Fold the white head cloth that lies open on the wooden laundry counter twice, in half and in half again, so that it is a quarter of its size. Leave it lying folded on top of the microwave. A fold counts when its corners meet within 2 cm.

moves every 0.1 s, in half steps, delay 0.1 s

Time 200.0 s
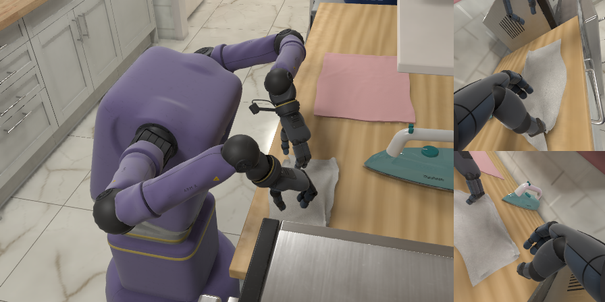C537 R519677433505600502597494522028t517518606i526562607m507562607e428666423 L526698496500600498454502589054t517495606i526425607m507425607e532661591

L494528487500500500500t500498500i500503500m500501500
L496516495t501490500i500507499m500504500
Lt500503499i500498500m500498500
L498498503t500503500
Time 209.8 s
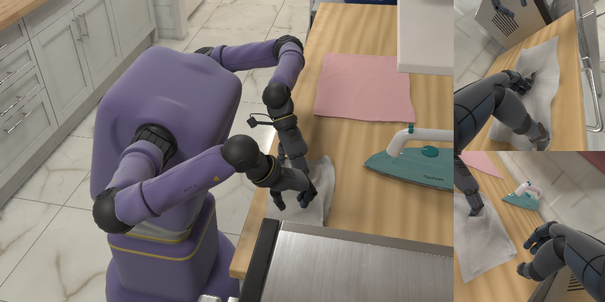C537 R519677433505600502597494522028t517518606i526562607m507562607e428666423 L524704493500600500455500589078t517507605i526413606m507413606e531663588

Lt500500501i500499500m500502500
Lt500499501i500500501
Lt500497501m500501501
Lt500490502i500505501m500503501
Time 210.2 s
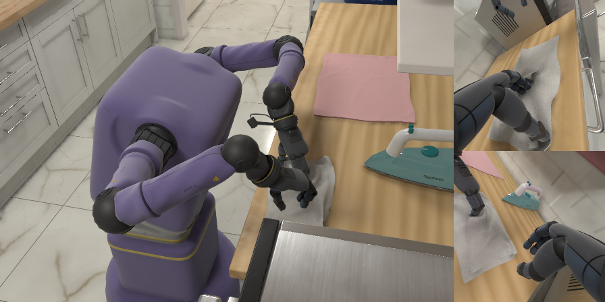C537 R519677433506600502597494522028t517518606i526562607m507562607e428666423 L524704493500600500455500589078t517507605i526413606m507413606e531663588

Lt500483502i500510501m500506501
Lt500477501i500516500m500509500
Lt501478500i500514500m500507500
Lt501485500m500504500
Lt501492499m500502500
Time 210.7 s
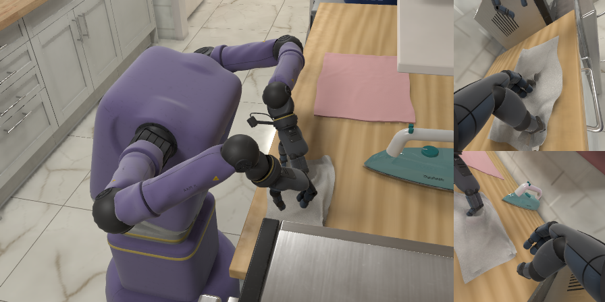C537 R519677433506600502597494522028t517518606i526562607m507562607e428666423 L524704493500600500455500589052t516491607i526423607m507423607e531663588

L497504501t501493498i500509499m500506499
Lt501497498i500506499m500504499
Lt501498499
L498502503i500503500m500502500
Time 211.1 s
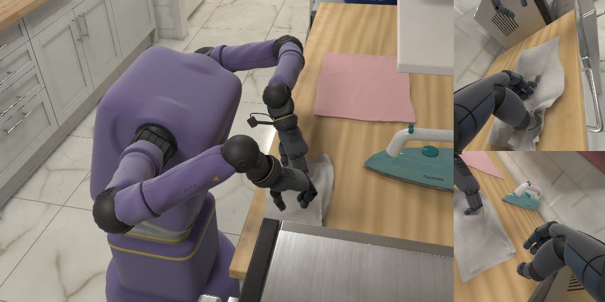C537 R519678433505600502597494522028t517518606i526562607m507562607e428666423 L524704493500600500455500589038t517484605i526430606m507430606e531663588

L498502503
L499496502t500501500i500502500
L498490503t500505502i500497501m500496501
L496480502t500515502i500488501m500488501
L496460502t500521500i500482500m500482500
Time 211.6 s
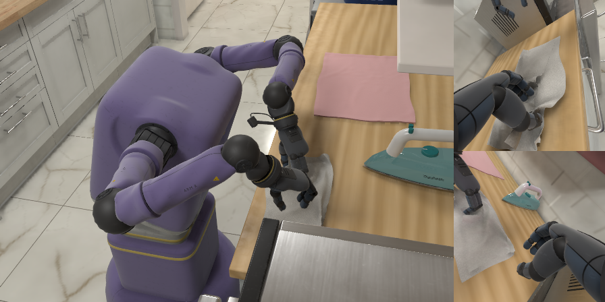C537 R519678433505600502597494522028t517518606i526562607m507562607e428666423 L524703493500600500455500589038t517485605i526431606m507431606e531663588

L498444503t500518499i500485500m500485500
L501436510e487460506
L505432522e484448521
L511438545497500498500
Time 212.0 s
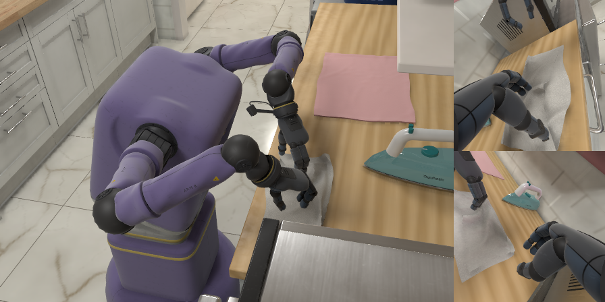C537 R519677433505600502597494522028t517518606i526562607m507562607e428666423 L524691494500600500455500589077t517506606i526413607m507413607e528654590

L521450568495498497500
L526468583495500497500
L525480587492500497500
L519490574
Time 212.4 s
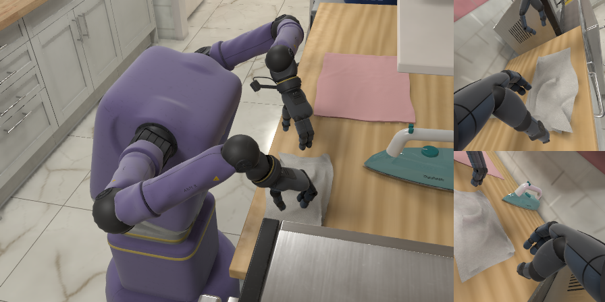C537 R519677433505600502597494522028t517518606i526562607m507562607e428666423 L529682509502600496455505589078t517507605i526413607m507413607e533652607

L513496554
L506498528
L501498510
hold
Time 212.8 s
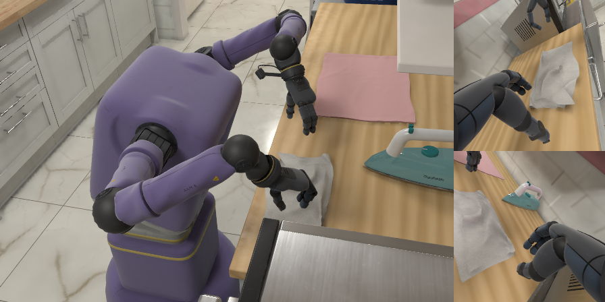C537 R519677433505600502597494522028t517518606i526562607m507562607e428666423 L532682518503600494455506589078t517507605i526413607m507413607e534653614

hold
L503502495500484500500t500494500i500509499m500509499
L506508487502468501500i500510499m500510499
L507512481502458501500i500504500m500504500
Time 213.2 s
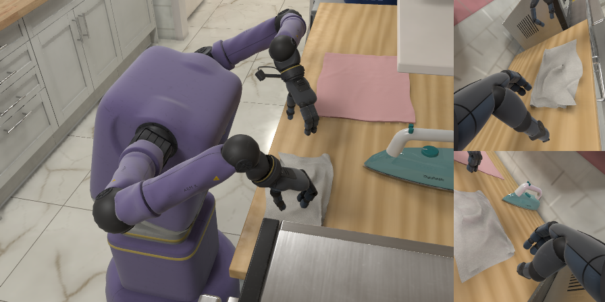C537 R519677433505600502597494522028t517518606i526562607m507562607e428666423 L533683517503600495448506585071t517504606i526417607m507417607e534652613

L510514478501450503500t500495500i500504500m500504500
L510514478501448503500t500499500i500501500m500501500
L510516478502448504500t500493501i500507500m500504500
L511516476502448501500t500499500i500501500m500501500
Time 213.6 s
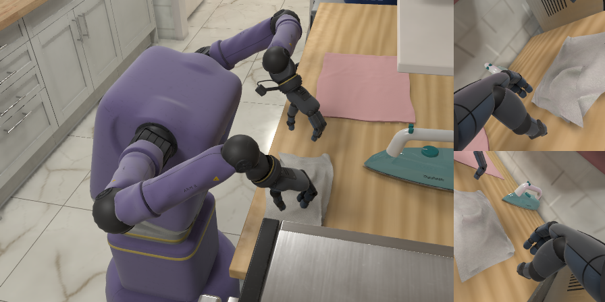C537 R519677433505600502597494522028t517518606i526562607m507562607e428666423 L535687511501600498417502556061t517499606i526422606m507422606e529648600

L511516476502448501500t500491500i500506500m500503500
L510522478501450503500t500500499i500499500m500499500
L509530482501452503500e485526438
L506540487502464501500t500503500e494534454
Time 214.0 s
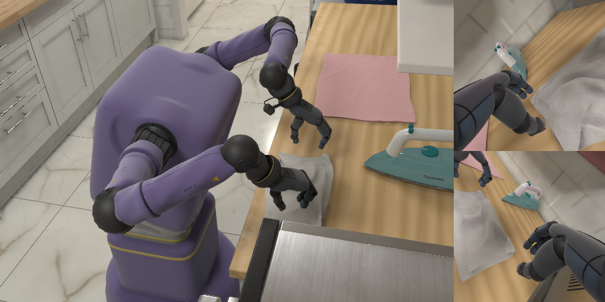C537 R519677433505600502597494522028t517518606i526562607m507562607e428666423 L538691506500600500403500526054t517494606i526424607m507424607e524648590

L503546492502480501500e502534468
L501540498500490500500e509534482
L499530502e515536491
L499516502e509524496
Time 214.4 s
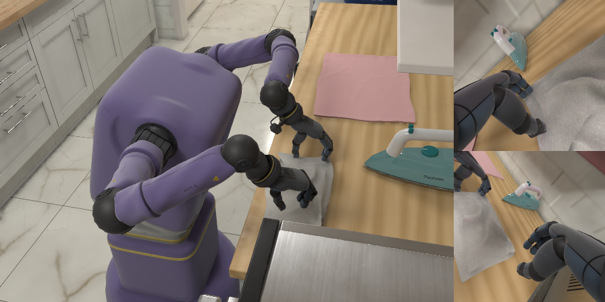C537 R519677433506600502597494522028t517518606i526562607m507562607e428666423 L539701504500600501401499511058t517497606i526423607m507423607e524655583

Le506514499
hold
hold
hold
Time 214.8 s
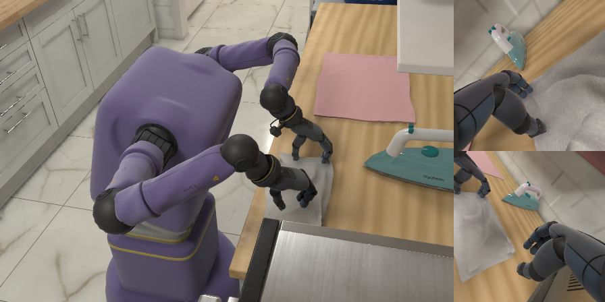C537 R519677433506600502597494522028t517518606i526562607m507562607e428666423 L539702504500600500401500511058t517497606i526423607m507423607e526658583

hold
L498500503
L498502503
L499504502
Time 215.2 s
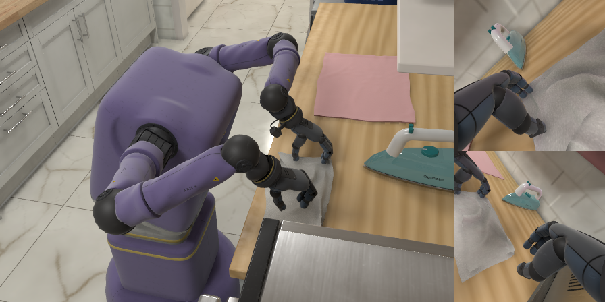C537 R519677433505600502597494522028t517518606i526562607m507562607e428666423 L539703504500600501401500511058t517497606i526423607m507423607e526658583

L499504502
L498504503
L498502503
L499502502
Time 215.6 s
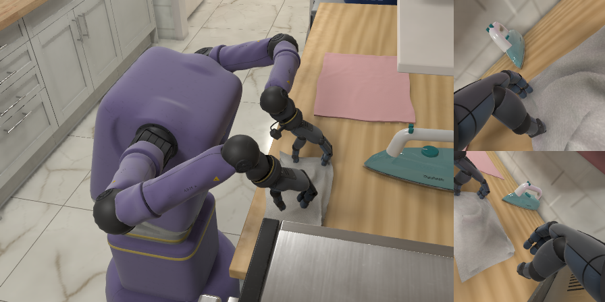C537 R519677433505600502597494522028t517518606i526562607m507562607e428666423 L539704504500600500401500511058t517497606i526423607m507423607e526659583

L499504502
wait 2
L498504506
L500502514
L506502525t500499500
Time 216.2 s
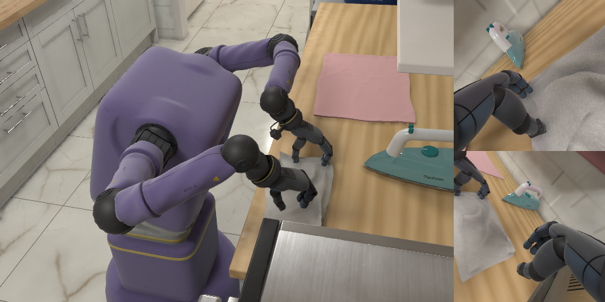C537 R519678433505600502597494522028t517518606i526562607m507562607e428666423 L539704504500600500401500511058t517497606i526423606m507423606e527659583

L508502536
L509502546
L512502552
L512502555
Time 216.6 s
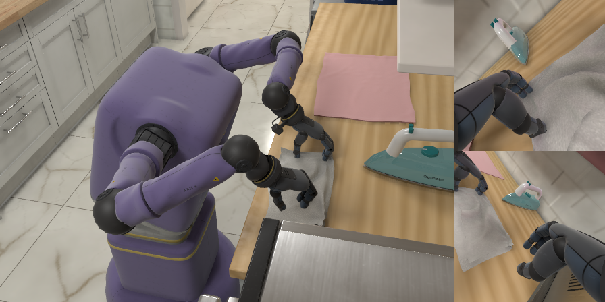C537 R519677433505600502597494522028t517518606i526562607m507562607e428666423 L541704511500600500401500511058t517497606i526423606m507423606e530659589

L513502558
L513500558t499499500
L513502558
L512502552
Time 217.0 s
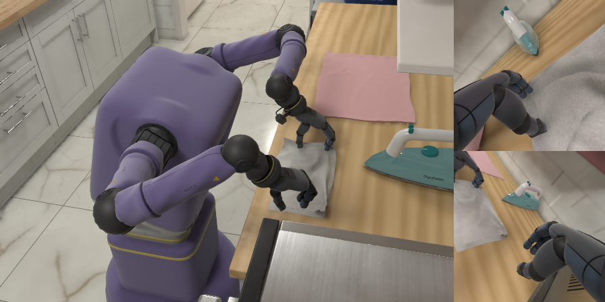C537 R519677433505600502597494522028t517518606i526562607m507562607e428666423 L544704524500600500401500511058t517497606i526423606m507423606e535659603

L510502544t499499500
L506502535
L504502527
L503502518
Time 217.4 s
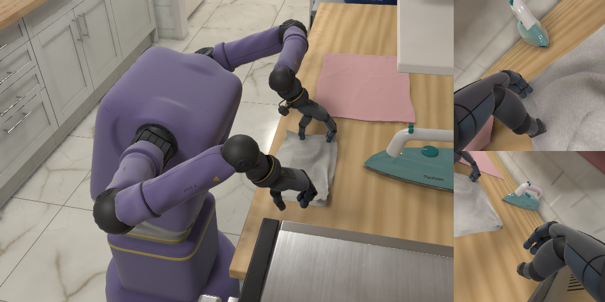C537 R519677433506600502597494522028t517518606i526562607m507562607e428666423 L546704532500600500401500511058t517497606i526423606m507423606e537659610

hold
hold
hold
L497472505500504500500t500499500
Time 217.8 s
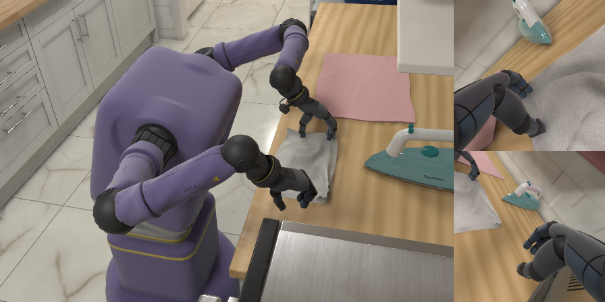C537 R519677433505600502597494522028t517518606i526562607m507562607e428666423 L547704533500600500401500511058t517497606i526423606m507423606e537659611

L493448507500510500500
L485436512500524500500
L479440515500538500500t500496500i500504500m500504500
L474448519500548500500t501492500i500506500m500503500
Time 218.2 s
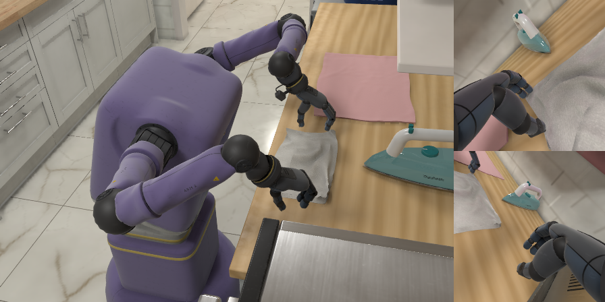C537 R519677433506600502597494522028t517518606i526562607m507562607e428667423 L545694534500600500403500524057t516496606i526423606m507423606e536656614

L473460521500550500500t500497500i500504500m500504500
L478472517500542500500t500491500i500507500m500504500
L485480512500530500500t500502500i500501500m500501500e499502523
L491488506i500499500m500499500
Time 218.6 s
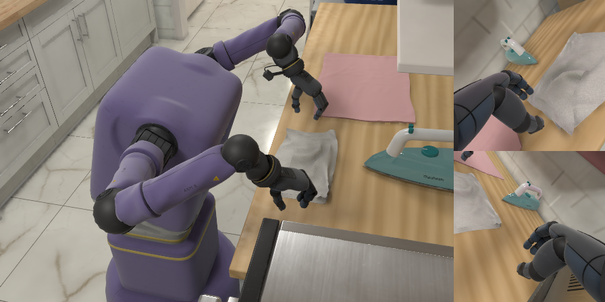C537 R519678433505600502597494522028t517518606i526562607m507562607e428667423 L540686538500600500418500557043t517488606i526429607m507429607e536656625

L495494504500504500500i500498500m500498500
hold
hold
L494506494500486500500
